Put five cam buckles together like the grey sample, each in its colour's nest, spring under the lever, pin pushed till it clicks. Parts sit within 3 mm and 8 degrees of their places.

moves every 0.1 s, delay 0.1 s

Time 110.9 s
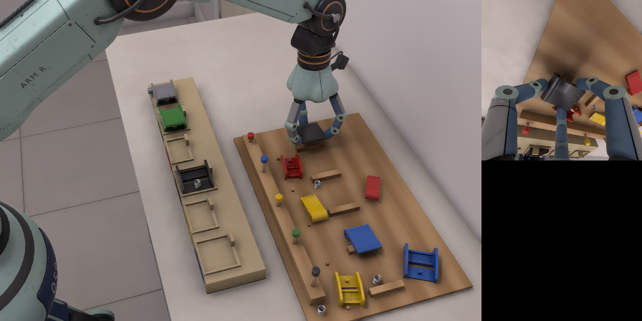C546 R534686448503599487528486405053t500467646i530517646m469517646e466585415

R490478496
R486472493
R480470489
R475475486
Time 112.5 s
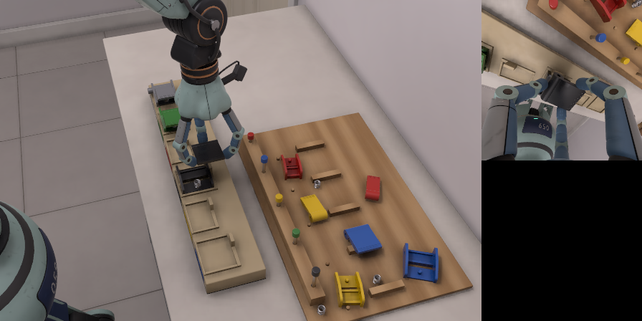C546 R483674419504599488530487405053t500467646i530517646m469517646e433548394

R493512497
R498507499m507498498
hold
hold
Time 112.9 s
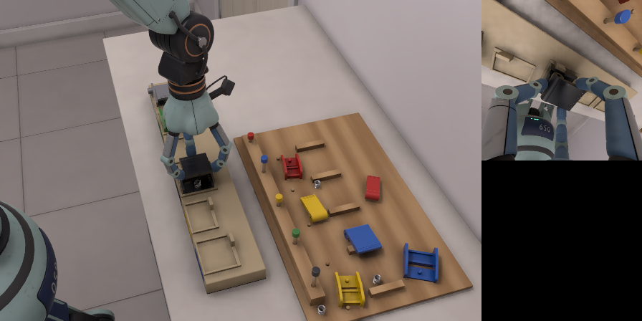C546 R480679418503599488530487405053t500467646i530517646m469517646e434549395

hold
R499501499
R499503498
R499503497
R499502498
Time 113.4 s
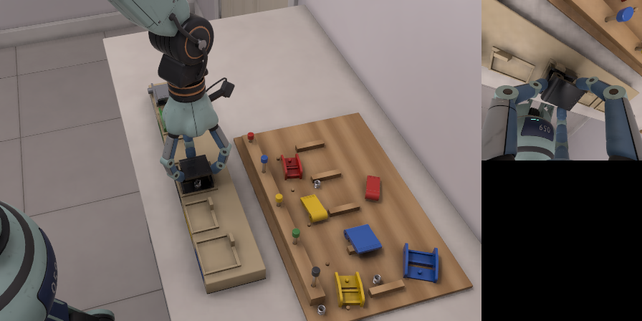C546 R480680417503599488530487405053t500467646i530516646m469518646e434549395

hold
hold
hold
R500500500501500500500
R500500500502500501500
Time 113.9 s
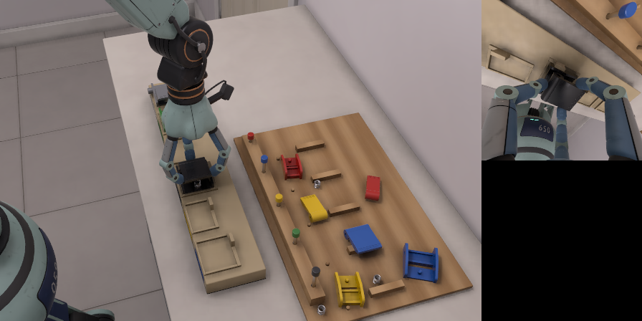C546 R480680417503599488530487405053t500467646i530516646m469518646e434549394

R500501500
R500502500
R499504501
R499505501
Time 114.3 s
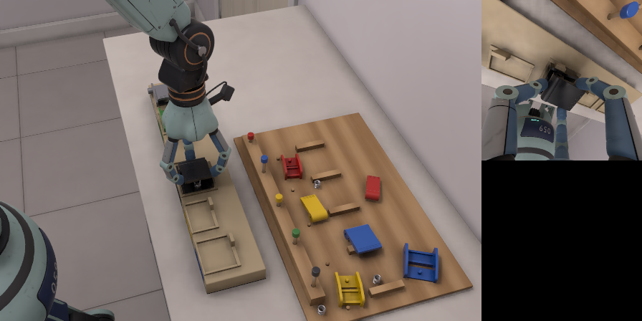C546 R480681417502599489530489405053t500467646i530516646m469518646e435549395

R500505500
R500505499
R500505500
R500504500
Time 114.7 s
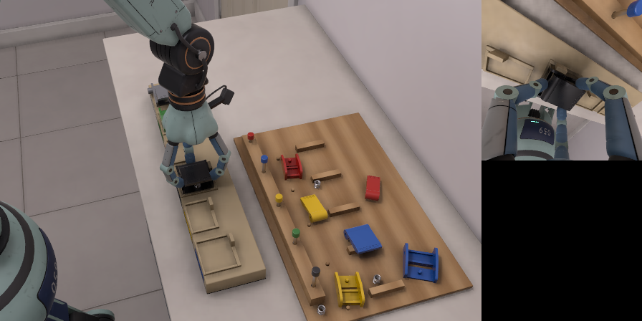C546 R480683417502599489530489405053t500467646i530516646m469518646e437550396

R500503500
R500502500i493498498
R500501500
R500501500
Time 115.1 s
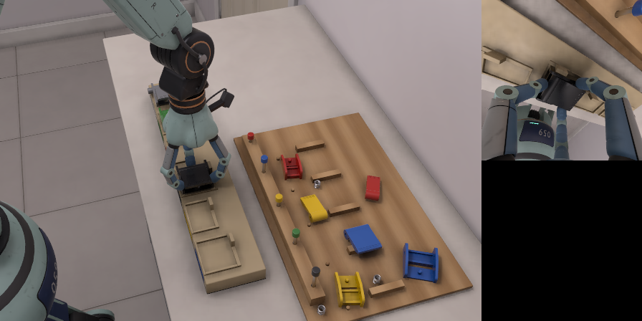C546 R480684417502599489530489405053t500467646i530517646m469518646e437551396

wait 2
Rt500502499i496499499m503499499
Rt500499500i500500501m501500500
Rt500498500i502501500m498501500
Rt500496500i503502500m497502500
Rt500494500i504503499m495503500
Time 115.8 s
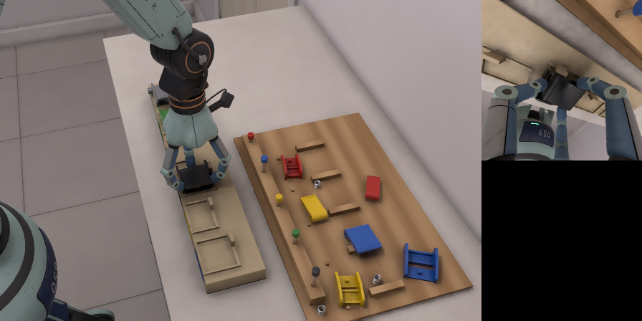C546 R480685417502599489530489405056t500465646i532518647m468518646e437551396

Rt500495500i503502500m497502500
Rm499501500
hold
Ri501501500
hold
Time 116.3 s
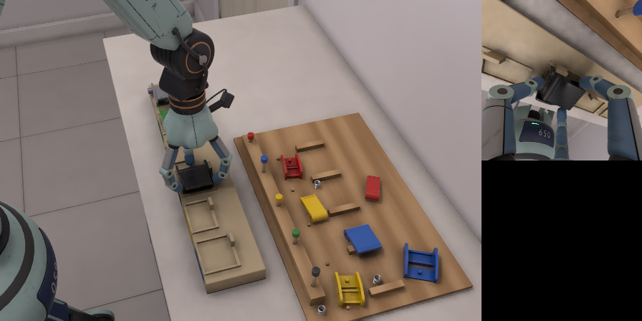C546 R480685417502599489530489405066t500460646i536520646m465521646e437551396

hold
R500499500
R500496500
R500493500
R500490500500499500500
R501486500500497500500
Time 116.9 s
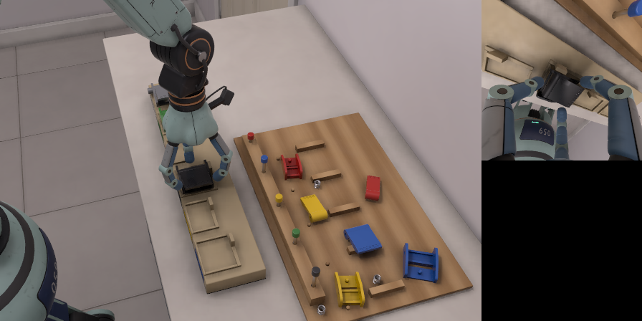C546 R480682417502599489530489405066t500460646i536521646m465521646e435550395

R503483501501494500500
R506481502501487500500
R509480502501480500500
R512484503502474501500
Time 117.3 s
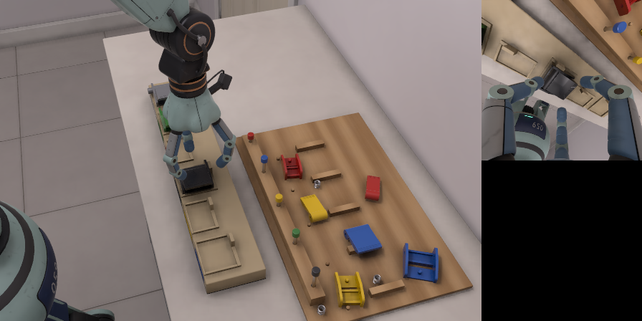C546 R482674418504600491548490413066t500460646i536521646m465521646e431547391

R515490504502471501500
R516496504502471501500
R515499505502470502500
R515500505502469502500
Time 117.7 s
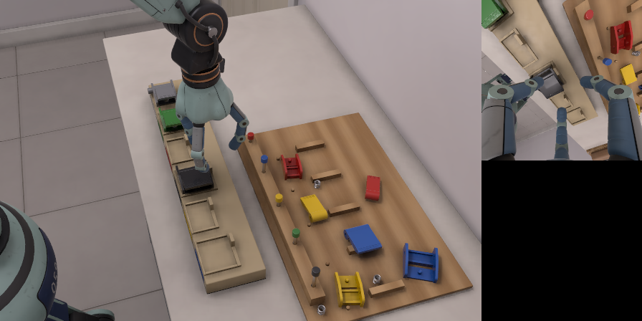C546 R489671420505600497581494442066t500460646i536521646m465521646e432547391

R516500505502469501500
R516500505502469501500
R515500504502469502500
R515500504501469502500
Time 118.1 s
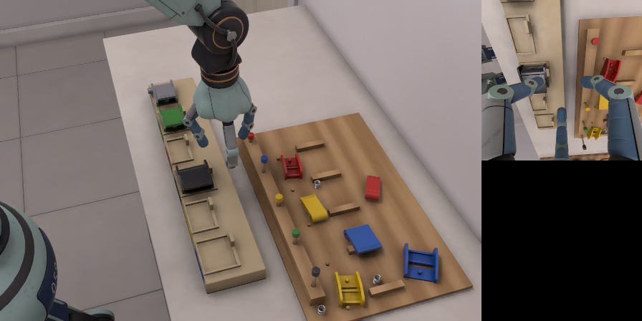C546 R495671422502600501599498485066t500460646i536521646m465521646e437550392

R515500505501470502500
R516500505500469502500
R516500505500469502500
R516499505500469502500
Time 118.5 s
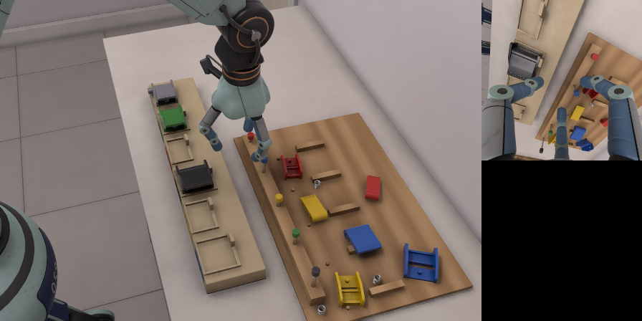C546 R502671424498600502595501530066t500460646i536521646m465521646e442553394

R515499505500469502500
R515500505500470502500
R515501505499470502500
R514501505499470502500
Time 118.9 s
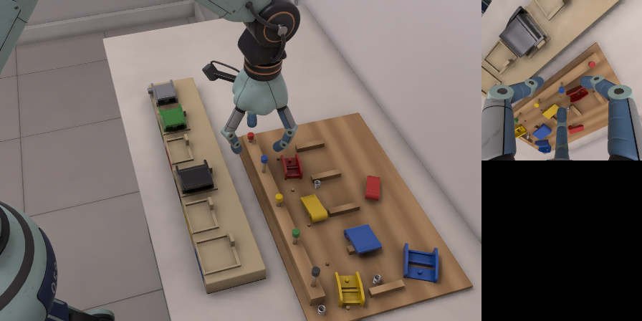C546 R509671426494600499571505570066t500460646i536521646m465521646e448558396

R514500506499470502500
R515500506498469502500
R515501505498469501500
R515500505498469501500
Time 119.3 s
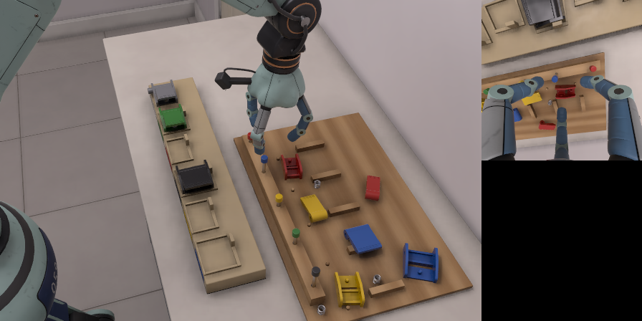C546 R515671429492600494532508594066t500460646i536521646m465521646e453563400

R515500505498469501500
R515501505498470501500
R515501505497469500500
R515504505497470500500
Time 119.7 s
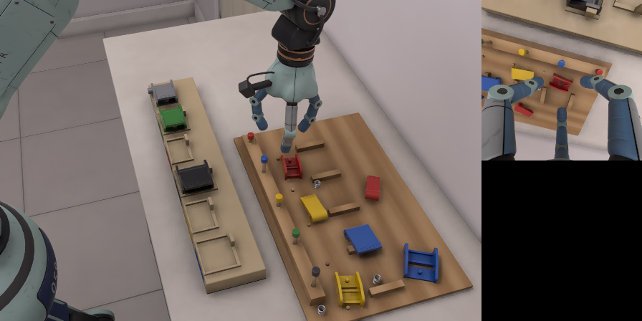C546 R522671431495599487486512598066t500460646i536521646m465521646e457567403

R513508505498472501500
R512516504498474500500
R511521504498478499500
R508523504499484500500
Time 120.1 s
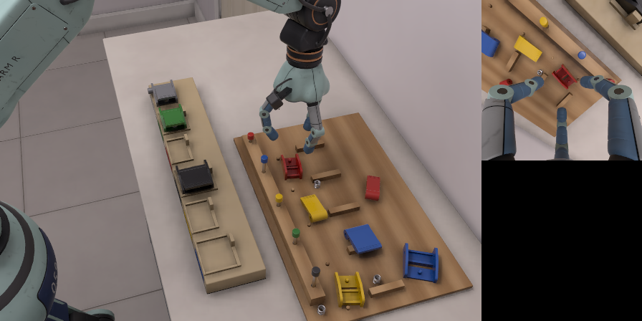C546 R527677432500599483450515585066t500460646i536521646m465521646e461573407

R505521503499490500500
R502514501500495499500
R500507500
R500502499
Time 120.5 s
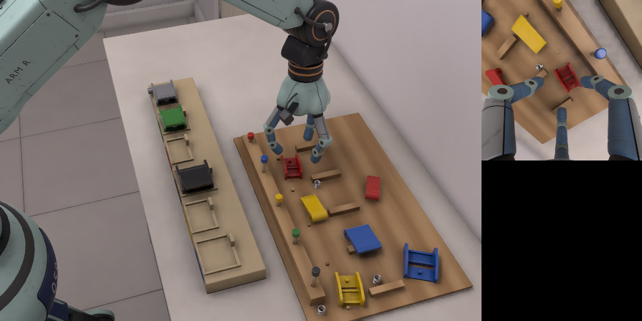C546 R529683433502599483442515580066t500460646i536521646m465521646e463576408

hold
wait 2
R500500500t500503501i505503500m502499501
hold
Rt500503501m502499501
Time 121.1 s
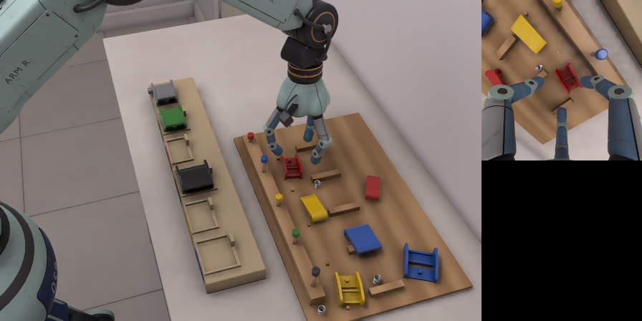C546 R529684433502599483442515580066t500461647i538522646m465520647e463576408

Rt500503501m502498501
Rt500503501m502498501
Rt500503501m502499501
Rt500504501m503499501
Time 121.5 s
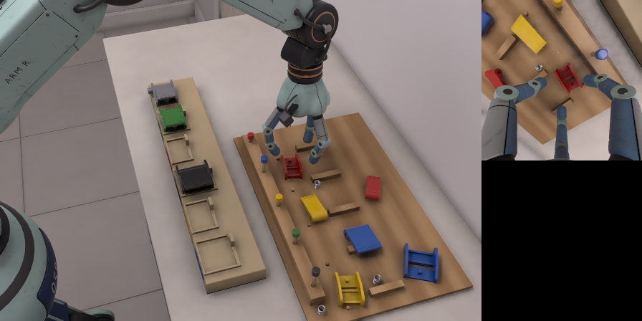C546 R529684433502599483442515580063t500465648i541523646m467518648e463576408

Rt500505500m503499500
Rt500506500m504498500
Rt500506499m504498500
Rt500506499m504498500
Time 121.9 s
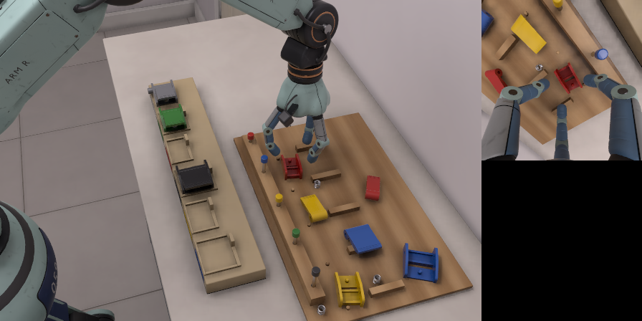C546 R529684433502599483442515580057t500471648i541523646m471517648e463576408

Rt500506499m504498500
Rt500506500m504497500
R500502500t500506499m504497499
R500503501t500505499m504497499
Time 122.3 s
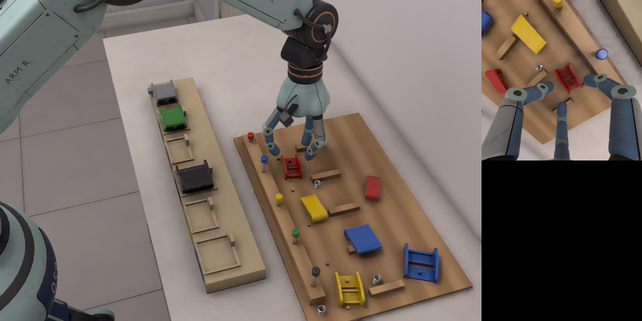C546 R529684433502599483442515580048t500479648i541523646m476514648e463576408

R501504501m504498499
R501504500m504498500
R501505500499500501500m504498500
R500505500m504498499
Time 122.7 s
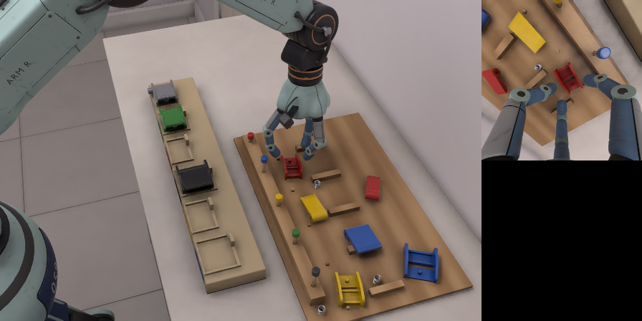C546 R529685433502598483442515580042t500483647i541523646m480511648e464578409

R500505500m504498499
R500505500m503498499
R501505500
R501505500
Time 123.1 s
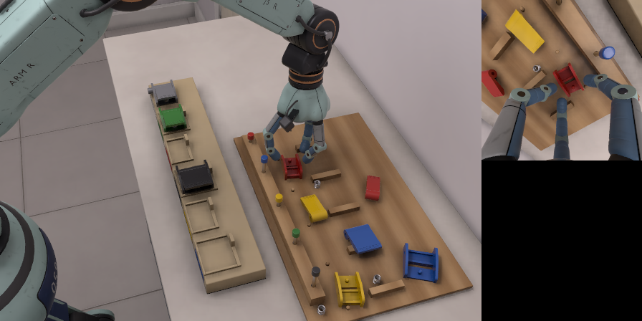C546 R529688433501598482442515580039t500483647i541523646m484509647e465579409

R500506500
R499506500
R499505500
R500504500
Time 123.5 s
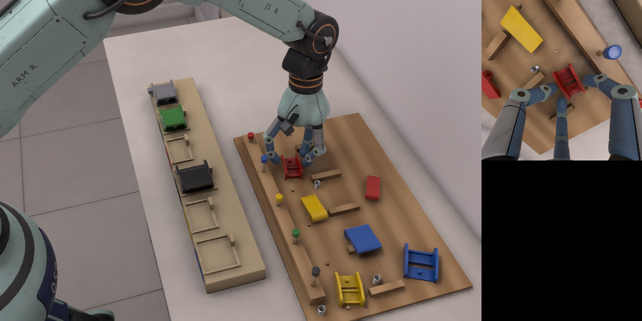C546 R529690433501598482442515580039t500483647i541523646m485509647e465580410

R500504500
R501503500
hold
R500501500
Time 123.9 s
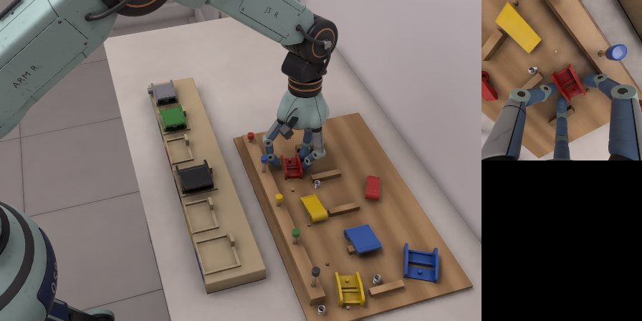C546 R529692433501598482442515580039t500483647i541523646m485509647e466581410

hold
hold
Rt500503500i496498500m503499500
hold
Rt500503500i496498500m503499500
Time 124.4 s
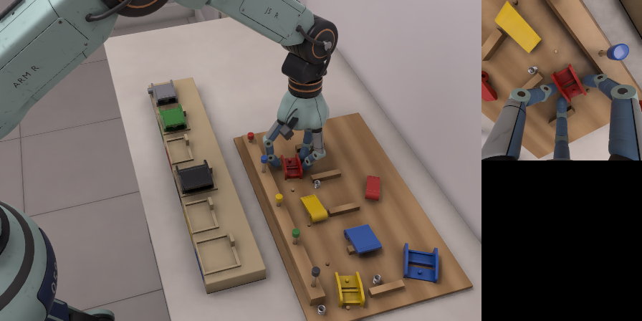C546 R529692433501598482442515580035t500484647i539523646m486508647e466581410

Rt500504500i496498500m502498500
Rt500503500m503498500
hold
Ri497498500
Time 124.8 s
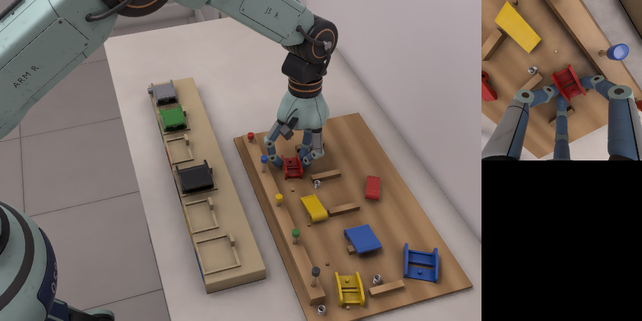C546 R529692433501598482442515580028t500488647i535521647m489506647e466581410

Rt500501500
Ri497497500m502499499
Rt500502499i497497500
Rm503499499
Ri496498500
R500499500
